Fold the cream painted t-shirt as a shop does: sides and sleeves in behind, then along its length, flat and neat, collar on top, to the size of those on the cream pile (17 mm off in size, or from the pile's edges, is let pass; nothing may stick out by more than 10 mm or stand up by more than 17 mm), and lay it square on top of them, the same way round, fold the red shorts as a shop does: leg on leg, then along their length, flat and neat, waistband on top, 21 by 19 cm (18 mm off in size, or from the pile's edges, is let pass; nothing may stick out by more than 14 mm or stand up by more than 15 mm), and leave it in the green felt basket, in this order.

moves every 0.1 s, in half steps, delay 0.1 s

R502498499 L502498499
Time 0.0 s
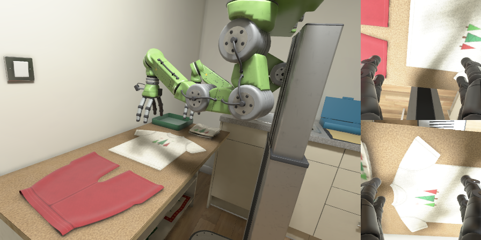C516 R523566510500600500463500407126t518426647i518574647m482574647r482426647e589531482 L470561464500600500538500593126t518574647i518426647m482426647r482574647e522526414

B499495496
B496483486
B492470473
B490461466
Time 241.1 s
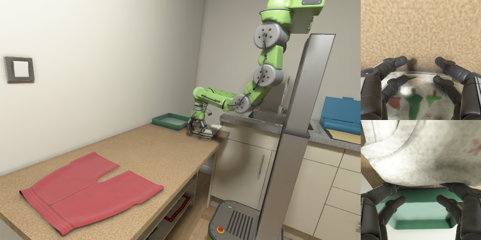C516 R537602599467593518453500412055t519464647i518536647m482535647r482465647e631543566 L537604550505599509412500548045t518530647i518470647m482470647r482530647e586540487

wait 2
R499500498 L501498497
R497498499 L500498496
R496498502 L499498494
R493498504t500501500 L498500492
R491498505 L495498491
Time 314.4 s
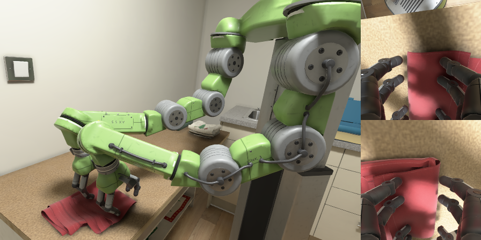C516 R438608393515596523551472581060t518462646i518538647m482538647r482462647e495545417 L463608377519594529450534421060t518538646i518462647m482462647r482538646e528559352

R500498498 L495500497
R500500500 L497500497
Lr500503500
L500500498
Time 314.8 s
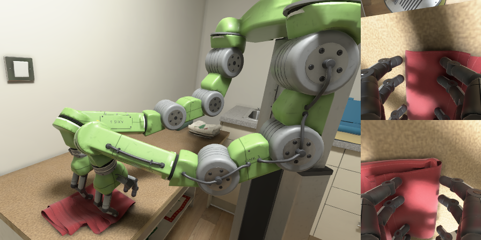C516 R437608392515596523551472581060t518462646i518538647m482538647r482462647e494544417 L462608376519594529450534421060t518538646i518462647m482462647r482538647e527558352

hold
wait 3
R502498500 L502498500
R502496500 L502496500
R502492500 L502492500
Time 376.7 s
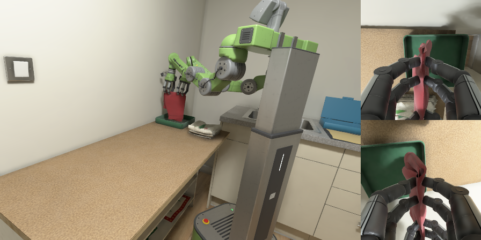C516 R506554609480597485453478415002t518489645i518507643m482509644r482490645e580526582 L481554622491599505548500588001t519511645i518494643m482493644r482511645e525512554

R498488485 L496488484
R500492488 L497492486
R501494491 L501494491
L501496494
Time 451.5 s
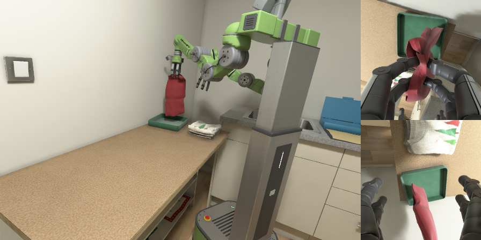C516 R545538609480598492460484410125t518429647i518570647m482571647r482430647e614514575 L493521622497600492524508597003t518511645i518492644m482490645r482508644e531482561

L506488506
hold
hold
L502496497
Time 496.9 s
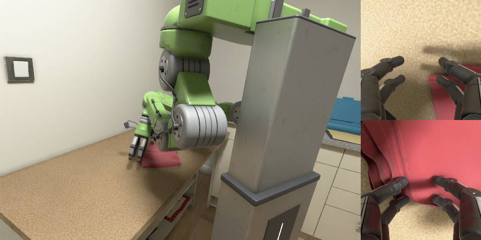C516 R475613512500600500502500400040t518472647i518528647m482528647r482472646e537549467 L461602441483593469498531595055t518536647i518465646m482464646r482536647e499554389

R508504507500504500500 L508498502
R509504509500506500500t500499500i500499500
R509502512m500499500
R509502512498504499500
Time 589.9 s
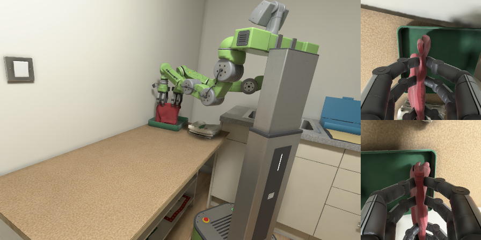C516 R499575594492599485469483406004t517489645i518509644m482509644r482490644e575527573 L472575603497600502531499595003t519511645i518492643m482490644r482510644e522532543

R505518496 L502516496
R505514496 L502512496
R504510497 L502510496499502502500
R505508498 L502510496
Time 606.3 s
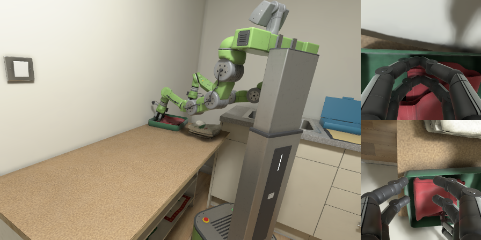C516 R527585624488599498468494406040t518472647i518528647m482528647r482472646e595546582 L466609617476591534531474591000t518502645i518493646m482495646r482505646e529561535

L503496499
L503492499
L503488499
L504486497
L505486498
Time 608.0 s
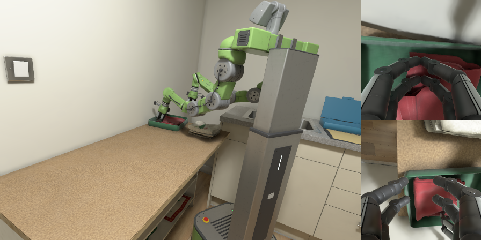C516 R527585624488599498468494406040t518472647i518528647m482528647r482472646e595546582 L469610615476591534531474591000t518505645i518492645m482494646r482506646e532562533

L503500499t500478487i500530481m500532479r500468478
L503500499r500468480
Li500530482m500531480
L500498500t500479488
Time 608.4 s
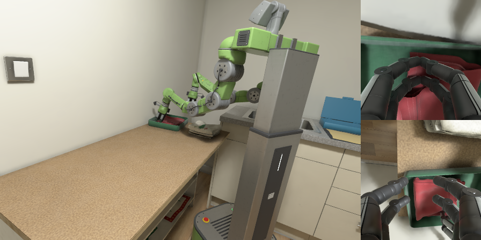C516 R527585624488599498468494406040t518472647i518528647m482528647r482472646e595546582 L469610615476591534531474591000t518503644i518493645m482495645r482505645e532563533

L497498501m500531480r500468479
L495498502m500532480
L495498502t501479488i500531481r500467479
L495498502
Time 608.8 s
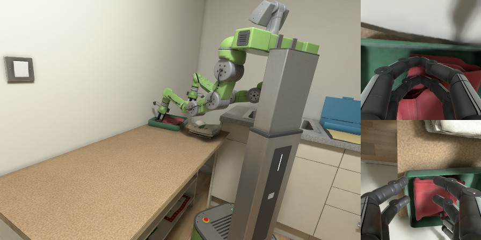C516 R527585624488599498468494406040t518472647i518528647m482528647r482472646e595546582 L468610616476591534531474591000t518502645i518492645m482495645r482505646e531562534

hold
L497498501
L497500501
L495498502t500479487
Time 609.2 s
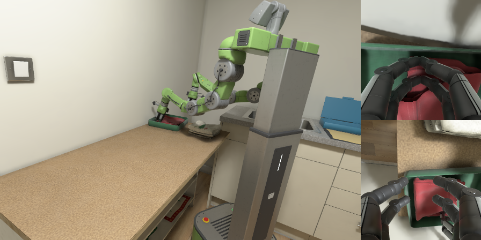C516 R527585624488599498468494406040t518472647i518528647m482528647r482472646e595546582 L467610616476591534531474591000t519502645i518492645m482495646r482505646e530561534

hold
L497498501
hold
hold
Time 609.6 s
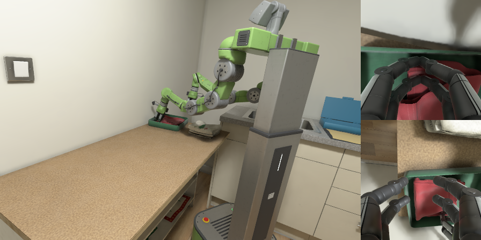C516 R527585624488599498468494406040t518472647i518528647m482528647r482472646e595546582 L466610616476591534531474591000t518502645i518492645m482495646r482505646e530561535

hold
hold
hold
L500500500
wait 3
L502496501m500532479
L502494501
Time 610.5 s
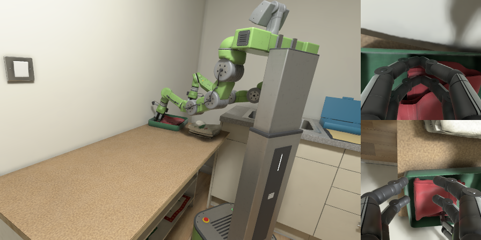C516 R527585624488599498468494406040t518472647i518528647m482528647r482472646e595546582 L466610617476591534531474591000t518502645i518492645m482495646r482505646e529561535

L503488499
L504484497
L504476497
L505472498
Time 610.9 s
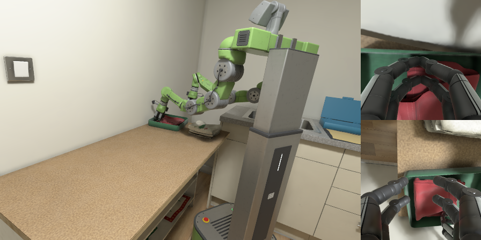C516 R527585624488599498468494406040t518472647i518528647m482528647r482472646e595546582 L466608617476591534531474591000t518502645i518492645m482495646r482505646e529560535

L508468498
L510468494496500500500t500480488m500532480r500468479
L519466490490502497500t500490493i500520489m500520488r500479487
L528466483485502494500t500511500i500497499m500496498r500504498
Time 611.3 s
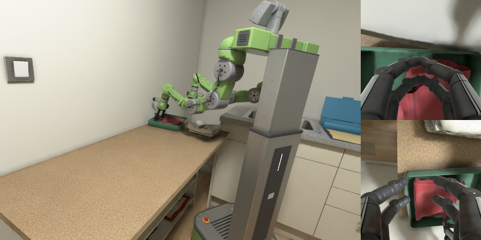C516 R527585624488599498468494406040t518472647i518528647m482528647r482472646e595546582 L468601615476592532531476592000t518502645i518492645m482495646r482505646e530558536

L535468478482504492500t500525501i500480501m500478500r500522500
L539474476481504489500t500525501i500477502m500476501r500524501
L540482477483502489500t500517501i500481502
L541490475485502490500
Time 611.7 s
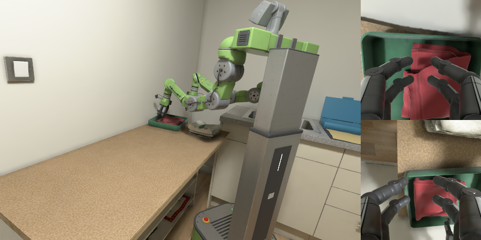C516 R527585624488599498468494406040t518472647i518528647m482528647r482472646e595546582 L475596611483596522532485594038t518528646i518474646m482474646r482526646e531555537

L541494475485502490500m500497500r500503500
L542496473487502491500
L542496473488500489500i500501500
L541498475490500490500t500499500m500501500r500499500
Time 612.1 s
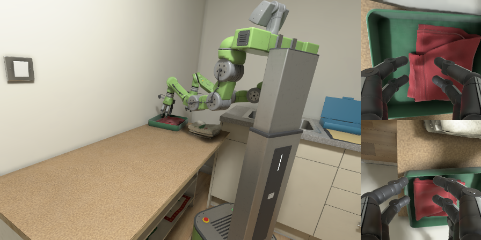C516 R527585624488599498468494406040t518472647i518528647m482528647r482472646e595546582 L483595605489599513532491594042t518529646i518471647m482471646r482529647e533554536

L537498479490502490500
L530500482490502492500
L524504486492500493500
L517512489494500494500
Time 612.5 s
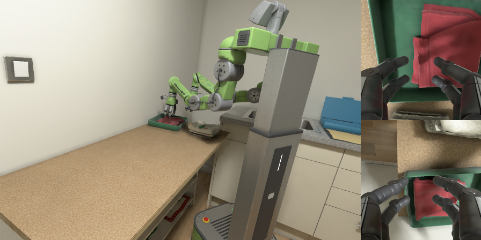C516 R527585624488599498468494406040t518472647i518528647m482528647r482472646e595546582 L490596601495600507532494595040t518528646i518472647m482472646r482528647e535553535

L511514492496500495500
L509514496
L506510497498500499500
L504506497498500499500
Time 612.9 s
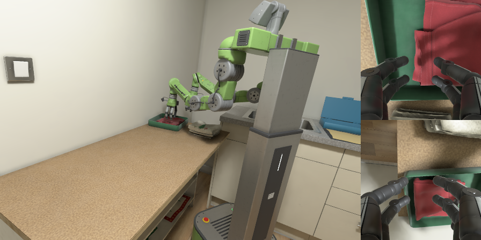C516 R527585624488599498468494406040t518472647i518528647m482528647r482472646e595546582 L491598601497600505532496595040t518528646i518472647m482472646r482528647e535553535

L503502499
hold
hold
hold
L501504498
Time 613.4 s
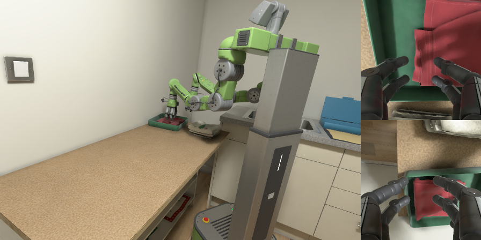C516 R527585624488599498468494406040t518472647i518528647m482528647r482472646e595546582 L491599600498600505532496595040t518528646i518472647m482472646r482528647e535554535

L501514498
L500522500
L500524500501500498500
L498524499
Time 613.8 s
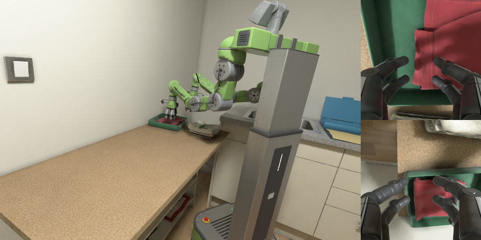C516 R527585624488599498468494406040t518472647i518528647m482528647r482472646e595546582 L491603601498600505532496595040t518528646i518472647m482472646r482528647e535555535

L500520500
L500514500
L500514500501500498500
L498516499
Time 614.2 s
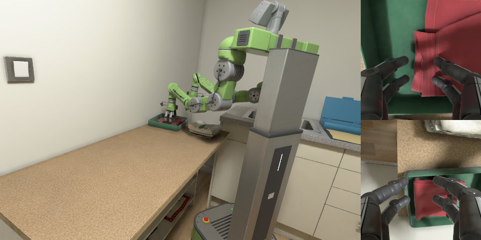C516 R527585624488599498468494406040t518472647i518528647m482528647r482472646e595546582 L490607601499600505532495595040t518528646i518472647m482472646r482528647e534557535

L497512501
L500506500
hold
hold
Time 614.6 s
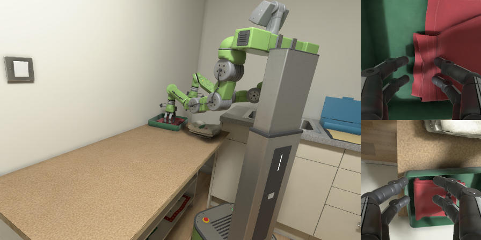C516 R527585624488599498468494406040t518472647i518528647m482528647r482472646e595546582 L490609601500600505532495595040t518528646i518472647m482472646r482528647e534557535

L503500499
L503502499
L503502499
hold
L503502499
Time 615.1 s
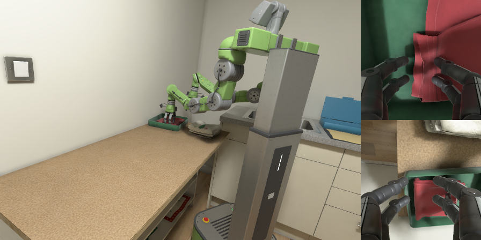C516 R527585624488599498468494406040t518472647i518528647m482528647r482472646e595546582 L490610601500600505532495595040t518528646i518472647m482472646r482528646e534557535

hold
L503502499
Lt500497500i500506499m500505499r500494499
L503502499t500487496i500520494m500519494r500481494
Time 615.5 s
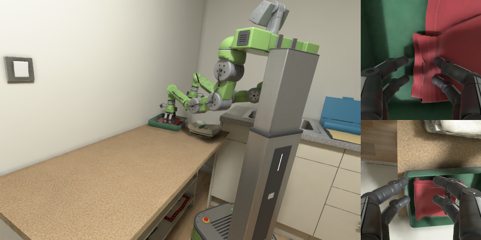C516 R527585624488599498468494406040t518472647i518528647m482528647r482472646e595546582 L490610601500600505532495595038t518527646i518473646m482473646r482527646e534558535

L504502502t500478492i500532487m500531487r500468487
L504502502500500500500t500476491i500532485m500532486r500466485
L504500502t500482494i500522490r500476490
L504500502t500490498i500510498m500513497r500486496
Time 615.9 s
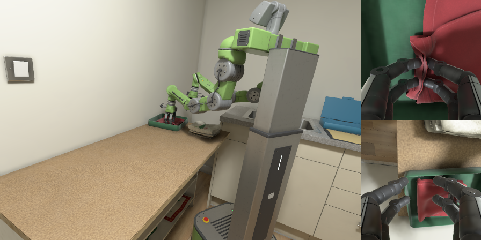C516 R527585624488599498468494406040t518472647i518528647m482528647r482472646e595546582 L490611602500600505532495595002t518512642i518494640m482492640r482509641e534558535

L504502502t500493499i500508499m500510498r500489497
L504502502t500496500i500505500m500507500r500493499
L503502504i500504500m500505500r500494499
Lt500498500i500501501m500503500r500497500
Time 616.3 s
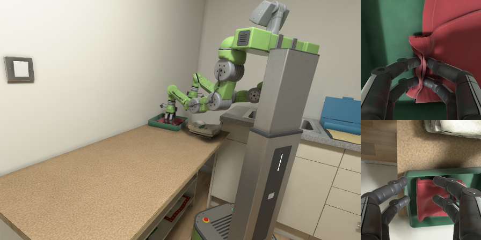C516 R527584623488599498468494405040t518472647i518528647m482528647r482472646e594546582 L490610602500600506532495595004t518512644i518492643m482490643r482509643e534557536

L504504505t500496499i500505499m500506498r500494498
L504504505t500498500i500503500m500504500r500497500
Lt500493498i500510496m500511496r500490496
L505504503t500487494i500518491m500519491r500482491
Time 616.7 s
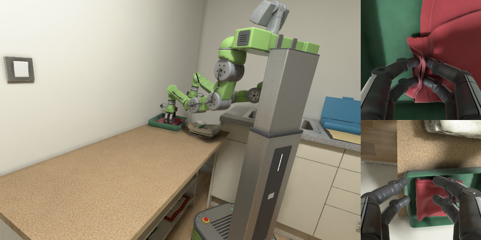C516 R527584624488599498468494405040t518472647i518528647m482528647r482472646e594546582 L490610603499600506532495595004t518511645i518491644m482490644r482508644e534557536

L505504503t500481490i500526485m500527485r500475485
L505504503t500481490i500528484m500528484r500473484
L505504503m500529484
L506504506t500481490r500473484
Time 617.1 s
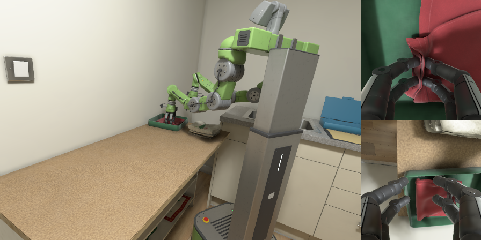C516 R527584624488599498468494405040t518472647i518528647m482528647r482472646e594546582 L490610604499600506532495595001t518509644i518492644m482491644r482507644e534557537

hold
L505504503
L505502503
hold
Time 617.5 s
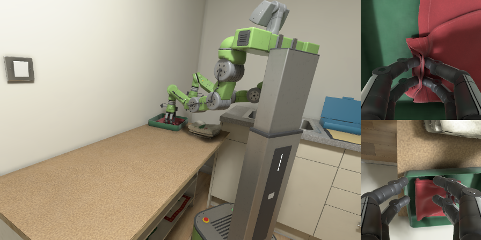C516 R527584624488599498468494406040t518472647i518528647m482528647r482472646e594546582 L491610604500600505532495595001t518509644i518492644m482491644r482507644e534557537

hold
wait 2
L504502500501500498500
L504500500
L503496499
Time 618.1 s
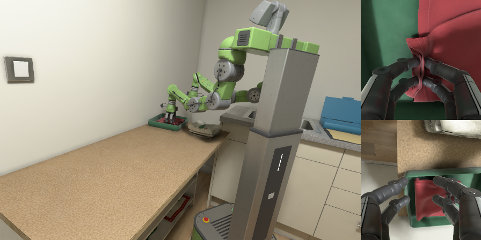C516 R527584624488599498468494406040t518472647i518528647m482528647r482472646e594546582 L491610604500600506532495595001t518509644i518492644m482491644r482508644e534557537

L503492499503500499500i500528484r500472484
L503490499
L502488496505500498500r500472483
L500488496505500498500m500529483
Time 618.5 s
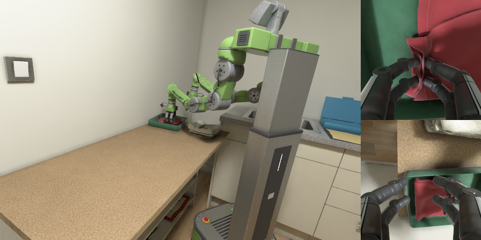C516 R527585624488599498468494406040t518472647i518528647m482528647r482472646e595546582 L491608604501600508532492594001t518509644i518493644m482491644r482508644e534557536

L501490494505500498500
L501490494506500497500
L500490491508500498500
L499492490508500498500
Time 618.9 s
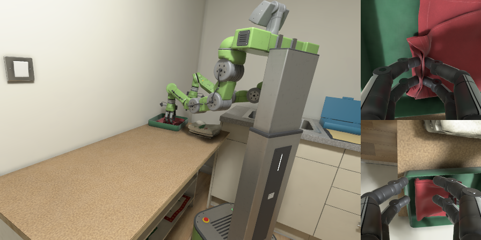C516 R527585624488599498468494406040t518472647i518528647m482528647r482472646e595546582 L491607603503599512532487594001t518509645i518493644m482491644r482508644e534558534

L498492487511500497500
L499494486511500497500
L497496485511500497500t500480489
L497498485509500496500
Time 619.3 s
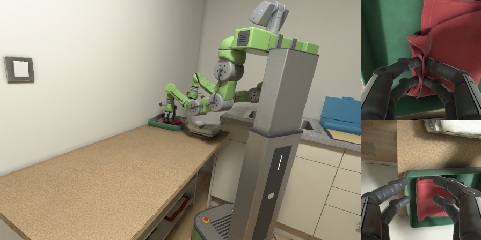C516 R527585624488599498468494406040t518472647i518528647m482528647r482472646e595546582 L490606601505598520531480593001t518509645i518493644m482491644r482508644e534560529

L498500487509500496500
L498502487508500498500r500471483
L498504487508500498500
L498504487508500498500
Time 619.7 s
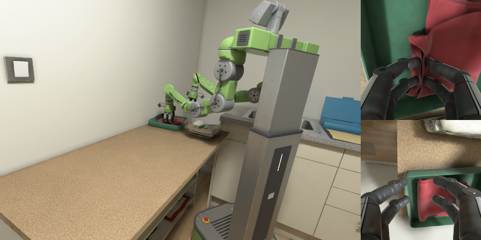C516 R527585624488599498468494406040t518472647i518528647m482528647r482472646e594546582 L489606599507596526531473591001t518509645i518493644m482491644r482508645e535562526

L500506488505500498500r500471482
L500504491505502498500
L501504494
L500502496503500499500
